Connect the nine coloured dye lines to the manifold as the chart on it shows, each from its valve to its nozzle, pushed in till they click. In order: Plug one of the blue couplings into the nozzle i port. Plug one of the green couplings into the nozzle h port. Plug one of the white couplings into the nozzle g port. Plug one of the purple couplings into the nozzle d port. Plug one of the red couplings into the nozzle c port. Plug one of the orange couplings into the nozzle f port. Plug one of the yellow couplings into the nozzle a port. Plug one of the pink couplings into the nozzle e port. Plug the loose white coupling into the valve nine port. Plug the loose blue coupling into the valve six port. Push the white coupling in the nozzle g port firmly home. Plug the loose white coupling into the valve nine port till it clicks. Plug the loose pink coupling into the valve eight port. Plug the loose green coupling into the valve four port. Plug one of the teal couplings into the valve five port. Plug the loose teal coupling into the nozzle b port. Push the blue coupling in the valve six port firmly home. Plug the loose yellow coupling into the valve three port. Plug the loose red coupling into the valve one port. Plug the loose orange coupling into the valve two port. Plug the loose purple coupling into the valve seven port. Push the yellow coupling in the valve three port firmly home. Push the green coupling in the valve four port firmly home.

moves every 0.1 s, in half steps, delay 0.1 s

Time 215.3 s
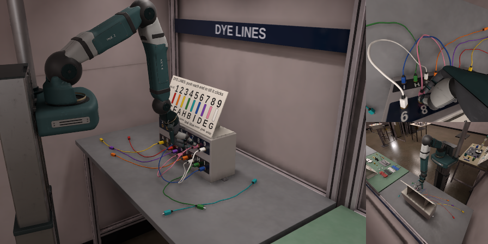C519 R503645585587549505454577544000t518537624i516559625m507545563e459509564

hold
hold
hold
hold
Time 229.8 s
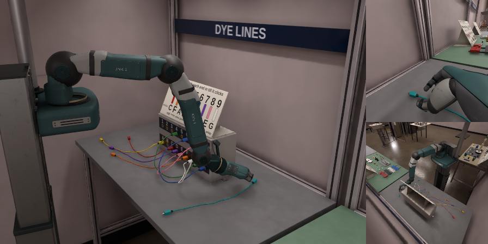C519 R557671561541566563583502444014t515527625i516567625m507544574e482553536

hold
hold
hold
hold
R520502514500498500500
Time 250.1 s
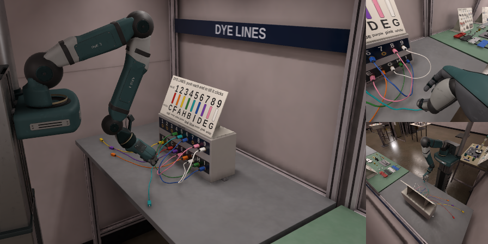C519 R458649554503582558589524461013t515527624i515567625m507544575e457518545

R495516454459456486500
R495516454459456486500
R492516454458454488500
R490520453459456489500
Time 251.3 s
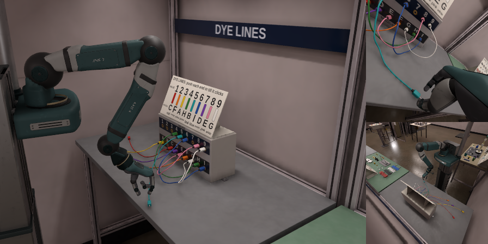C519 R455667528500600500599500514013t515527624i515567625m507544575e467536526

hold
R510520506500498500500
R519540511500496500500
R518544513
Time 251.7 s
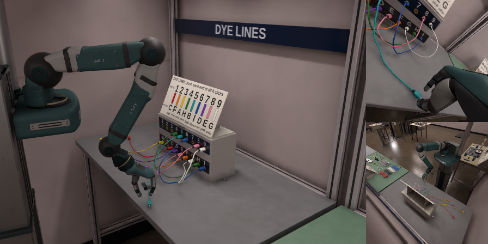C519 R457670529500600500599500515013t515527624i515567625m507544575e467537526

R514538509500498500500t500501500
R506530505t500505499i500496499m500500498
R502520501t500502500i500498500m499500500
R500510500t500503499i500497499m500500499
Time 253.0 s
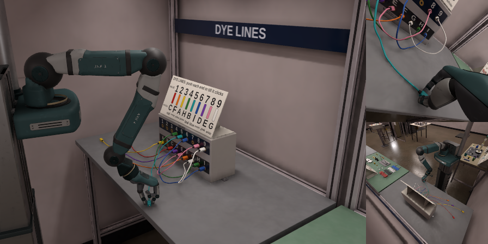C519 R459679531500600500599500516002t515534625i516560627m506543574e468546528

Rm500500497
Rm500500497
Rm500500497
hold
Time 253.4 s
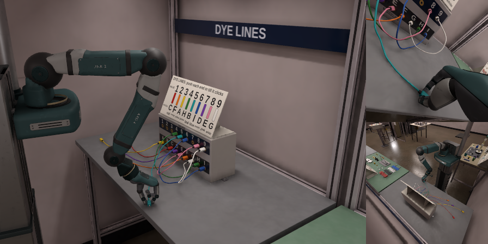C519 R459679531500600500599500516002t515535624i516560626m506544571e468546528

R500500500498496499500t501504499m500500497
R501500498485480496500
R501500498474462494500
R500500497468454489500
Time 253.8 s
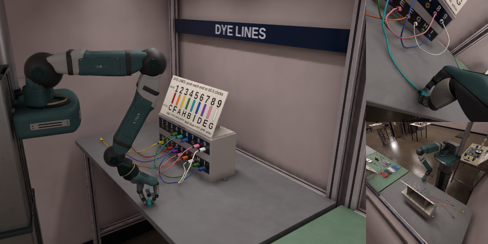C519 R459679530503600493596500527002t515534624i516560625m506544568e468546528

R500500497468452486500
R500502497467454483500
R500504497468456479500
R498504496469458474500
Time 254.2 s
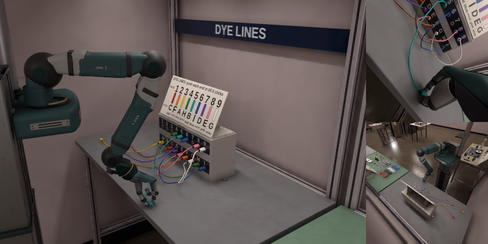C519 R460679529521594472581500559002t516534624i516560625m507544568e467548531

R498504496468460470500
R497506497469464466500
R497508497471466463500
R497508497472470458500
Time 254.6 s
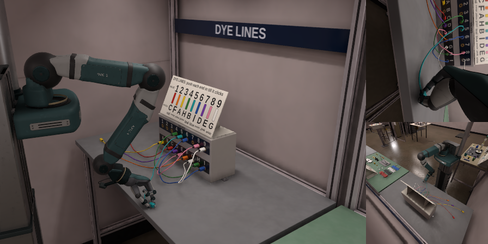C519 R461679527551577462560500580002t516535624i516560625m507544568e466560533

R497508497475476458500
R498506499484486473500
hold
R500500500
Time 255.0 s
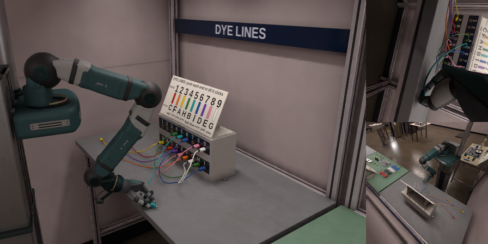C519 R461680527573556461547500588002t516534624i516560625m507544568e463575534

R500500500500500500500
Rt500506499i501494499
Rt501514496i502486496
Rt502524491i504477490m500500499
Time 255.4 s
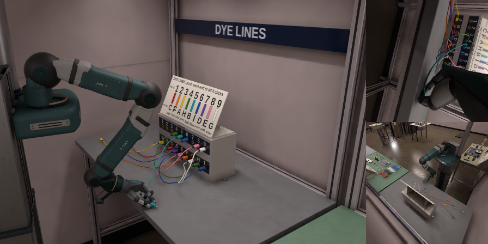C519 R461680527573556461547500588002t516535624i516560626m507544568e463575534

Rt503529487i505471486m500500497
hold
Rt503529487m500500497
Ri505472486m500501498
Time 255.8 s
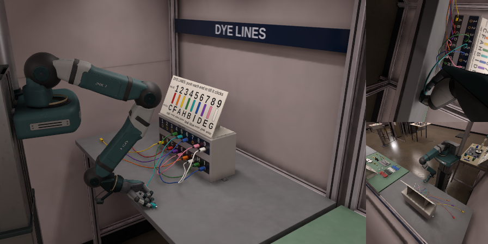C519 R461680527573556461547500588000t515538624i517557625m507544566e463575534

Rm500501498
hold
R500498500
R499480502
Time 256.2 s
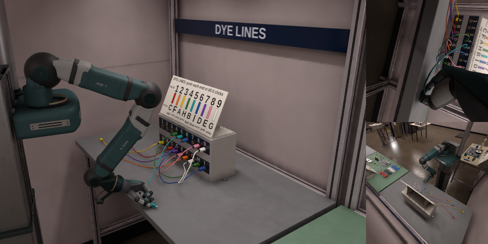C519 R461680527573556461547500588000t514537624i516557625m507545563e463575534

R495456506500498500500
R481442531497486500500
R464440561496472502500
R452450585492458501500t506529487i505472486m500500499
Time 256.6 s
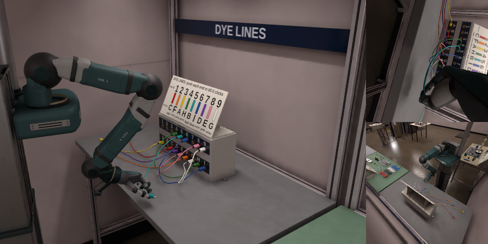C519 R458670532575556466540501592000t514537624i516558625m507545563e463569538

R446464595487450500500
R443470598484446500500
R446470601483446501500
R449468604482446500500
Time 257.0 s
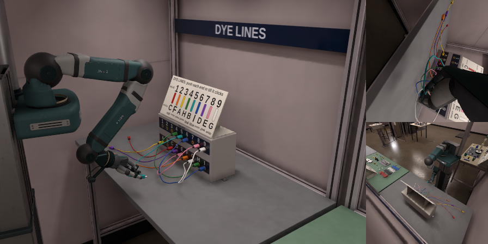C519 R447661553583555490504511599000t515536624i516558625m507545563e453561562

R454464608483448499500
R465460609484454497500
R474456611484460497500
R487454612485466496500
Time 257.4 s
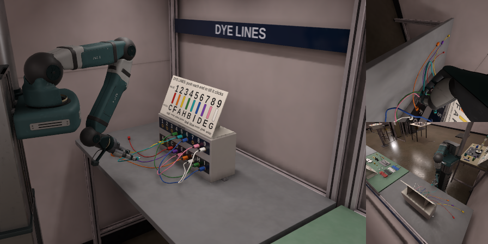C519 R439653578583553514469525592000t515536624i516558625m507545563e435542582

R497454612485470496500
R511458614485476496500
R522462613487482497500
R536470612487486497500
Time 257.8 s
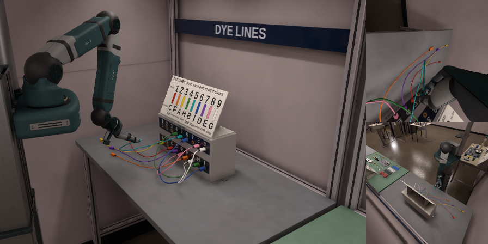C519 R440644603581552525452536580000t515536624i516558625m507545563e422518584

R547482608485488496500
R549514597485490496500
R545550580485490496500
R538582561490492497500
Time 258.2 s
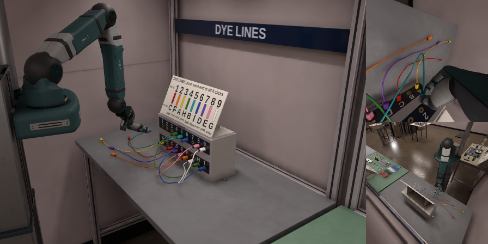C519 R450644625581552527447546571000t515536624i516558625m507545563e419511582

R531600547493496499500
R530592533496500499500
R533570523498502499500
R528544513500504500500t507529486i505472486
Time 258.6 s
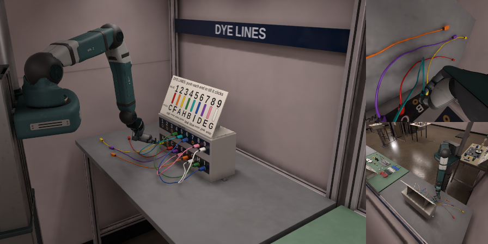C519 R459663635582552526446551567000t515536624i516558625m507545563e423530588

R519526506
R507512501
R500504500
hold
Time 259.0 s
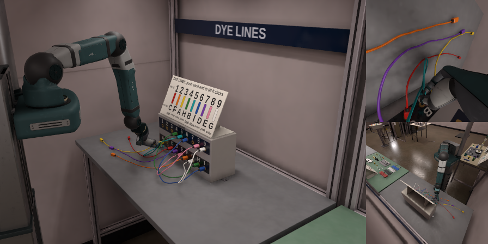C519 R462668636582552524448551568001t517536624i516558625m507545563e425537588

R500500500
Rt502529487
hold
hold
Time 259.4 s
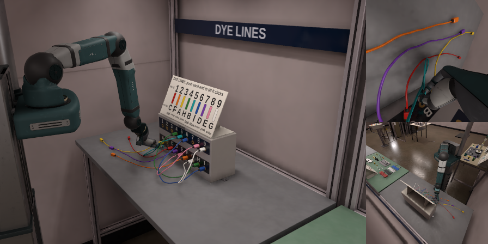C519 R462668636582552524448551568001t518536624i516558625m507545563e425538588

R503498503493496499500
R508498506486492498500
R509498508483490499500
R509498508486490498500
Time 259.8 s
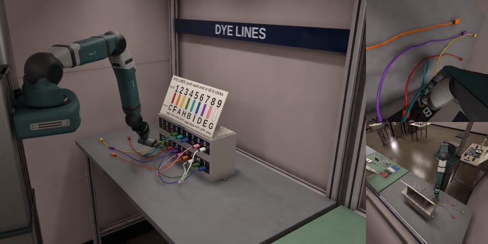C519 R463668637581553524445556562001t518536624i516558625m507545563e425537588

R510498506491494498500
R510500506
R509500508
R509500508500502500500
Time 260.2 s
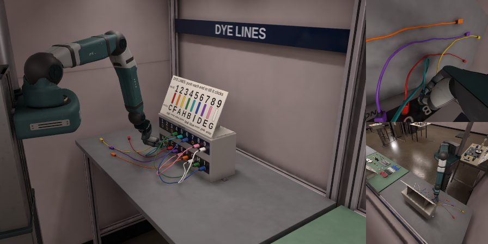C519 R465668639581553524444560557001t518536624i516558625m507545563e426536588

R511498509
R512498510500502500500
Rt500529487
hold
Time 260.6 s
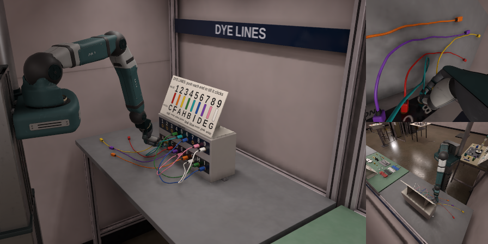C519 R466668639581554523444560557000t519536624i516558625m507545563e426537587

hold
R512498508t501532485i506469484
R515498510t501534483i507467482
R517498511
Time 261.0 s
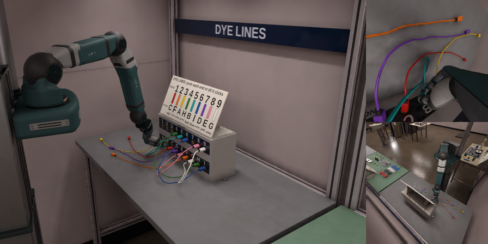C519 R467668639581554523444560557000t518536624i516558625m507545563e426537587

R521498512503502500500
R522498514
R520498514
hold
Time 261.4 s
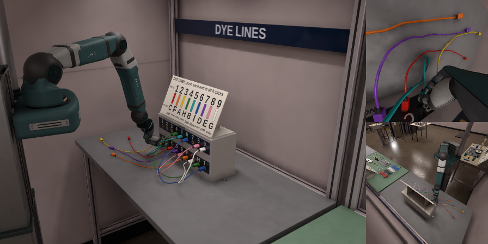C519 R468668640581554522444560558000t518537624i516558625m507545563e426538587

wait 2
R510498506t500518493i503482493
R507498501t500499500i500499500
R504498498t500498500i500502500
R503498497t500496500i500503500
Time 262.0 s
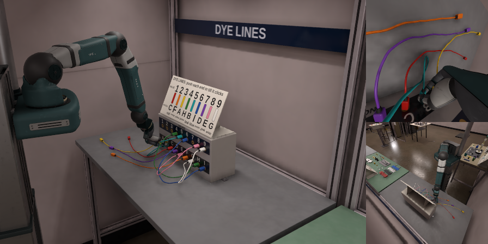C519 R468667640581554523444559558001t518536624i515560626m507545563e426537587

R500498497t499494500i500504499m500500502
R497498495t498494500m500497504
R479492488500496500500t498496500m500499507
R461484481t498499500m500500504
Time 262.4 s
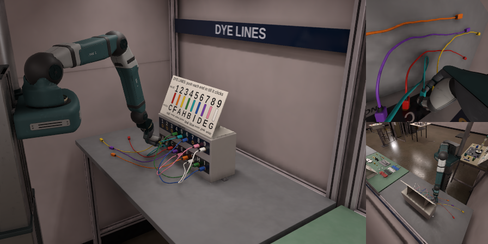C519 R468667639581554523444559558009t518531624i515565625m507544564e427537587

R462464476507512511500i500499500m500500503
R475448474512530520500t499496500i500503500m499501504
R491450477515542529500
R506458481518550531500m500501504
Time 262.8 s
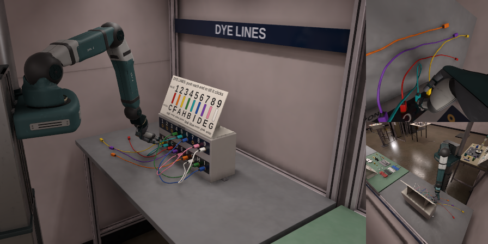C519 R460660634579559518446552566010t516529624i515566625m507543570e424527586

R513466488520554532500
R515470489518554534500m500500502
R515472489520554532500
R514472486520554532500
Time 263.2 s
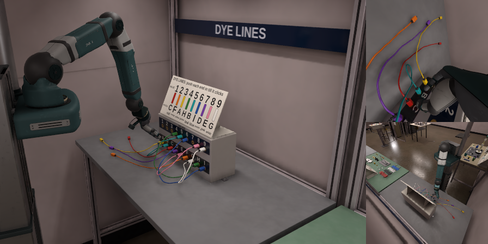C519 R461652630565576499467530590016t515526624i515569625m506544574e425518583

R514472486520554532500
R516472487521554531500
R516474487521554531500
R517476486521554531500
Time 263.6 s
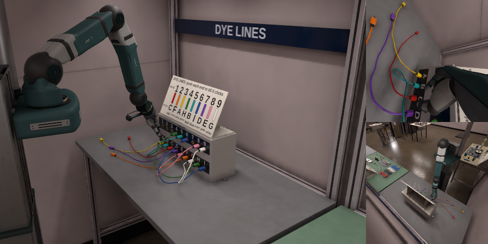C519 R464647627542590490502511599016t515526624i515569625m506544574e427512578

R517474486522554529500
R517474483522554529500
R515476482522554529500
R517478480524554528500
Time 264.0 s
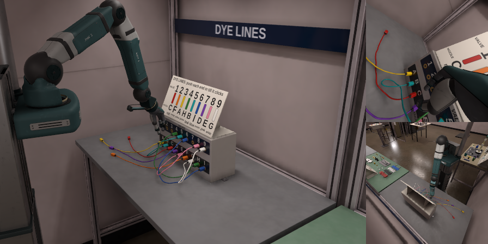C519 R466642624516599493541499591016t515526624i515569625m506544574e429508574

R517478480524554528500
R517478480524554528500
R518480479524554528500
R517482477525554526500
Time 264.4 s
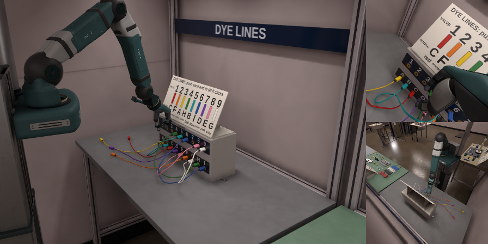C519 R468637621494599510575498566016t515526624i515569625m506544574e431504569

R516482475526554528500
R516484475526554528500
R518486473526554528500
R516486475525554526500
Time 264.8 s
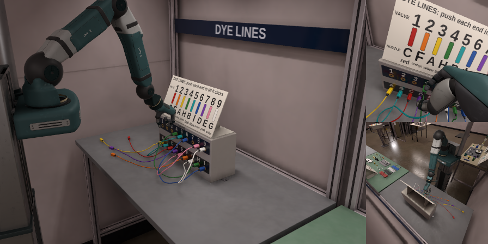C519 R471632617483592534595507530016t515526624i515569625m506544574e433501565

R518488473526552525500
R516492472528554526500
R515494470528554526500
R517496470529552525500
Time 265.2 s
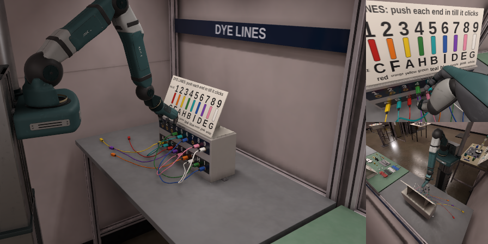C519 R475629612484579559597524493016t515526624i515569625m506544574e434499562

R516500472529552525500
R515504470528552526500
R515508470531554526500
R515510470531554526500
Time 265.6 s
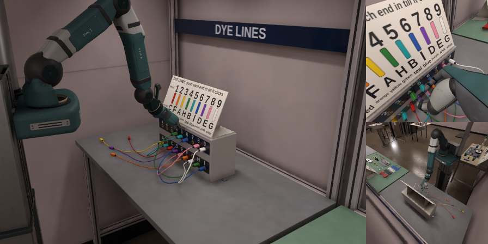C519 R478629607499562578581547464016t515526624i515569625m506544574e436499560

R517512470529552525500
R519518469530552523500
R522528461530552523500
R526538457527550520500
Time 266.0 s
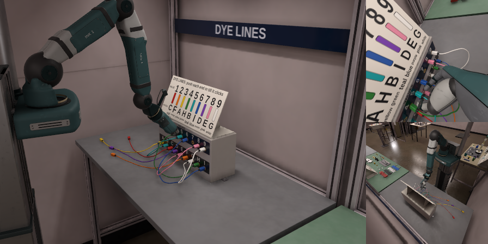C519 R483631601523544587552570451016t515526624i515569625m506544574e440503559

R523550464515532513500
R515554476505514504500
R509534486
R504512495
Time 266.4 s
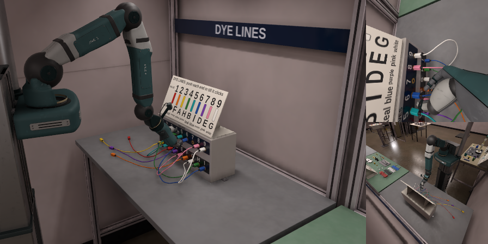C519 R488641594540536584532581450016t515526624i515569625m506544574e446512559

hold
hold
hold
R508506515500500503500t500499500
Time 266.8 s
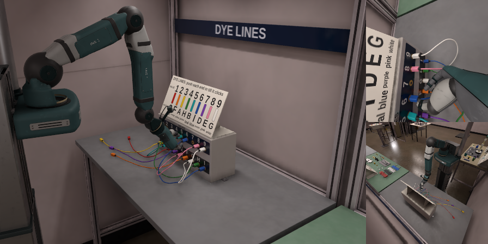C519 R488642593541536584532580450016t515526624i515569625m506544574e447514559

R514512530499498504500t500506499i500493499m500500499
R514514530496496505500t500501500i500498500m500500501
R512512523t500508499i501492498m500500499
R510508519500500503500t500501501i500498501m500500501
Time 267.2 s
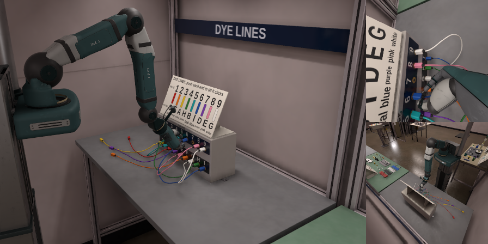C519 R490645598539538584530581449011t516528623i516565625m506544574e447516561

R507506514500500503500t500502501i500498501
R502504507t499501501i499499501
Rt500504500i500495500
Rt500505500i500494500
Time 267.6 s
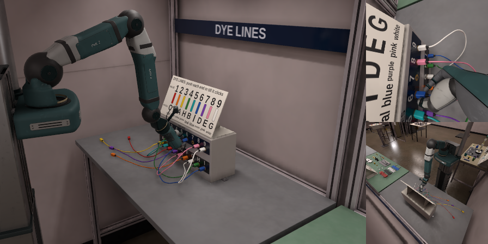C519 R492646601538539584529581449008t515530624i516563626m506544574e447517562

Rt500505500i501494500
Rt500503499i501496498
Rt501513495i502485494m500500498
R502500501t502524490i504476489m500500497
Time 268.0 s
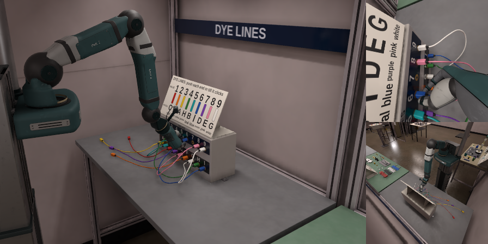C519 R492646601538539584529581449003t515533625i516559626m506544575e447517562

Rt503529487i505472486
Rm500500497
Ri504472486m500500497
Rt504530486i505470484m500500497
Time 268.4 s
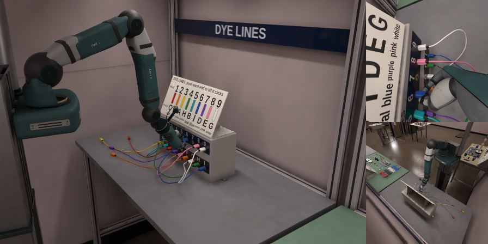C519 R492646601538539584529581449000t515535624i517558625m506544571e447517562

R500498503t505532484i506468482m500500497
R502496504500498500500i506467482m500500497
R505496507m500500497
R508496509
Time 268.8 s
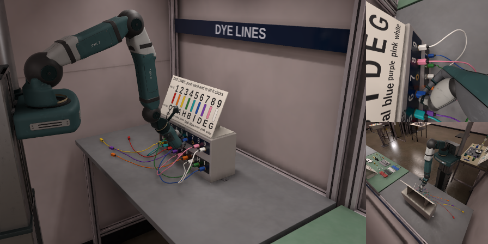C519 R492646602537539584529581449000t515536623i516558625m506544568e447517562

R511496512m500500497
R512496513
R514496514
R517496514m500501498
